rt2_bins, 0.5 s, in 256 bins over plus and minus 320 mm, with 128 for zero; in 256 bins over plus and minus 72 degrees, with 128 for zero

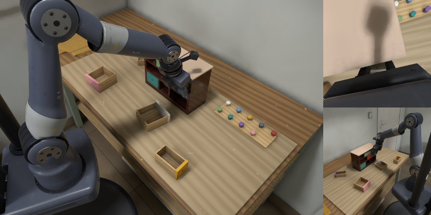R 533 109 127, 32 12 -94, 37 -93 0, 36. Base. Camera 225 -510 747, 25 65 -72, 94 -35 1

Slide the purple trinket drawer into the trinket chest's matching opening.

0 110 143 131 129 128 128 92 128 128 128
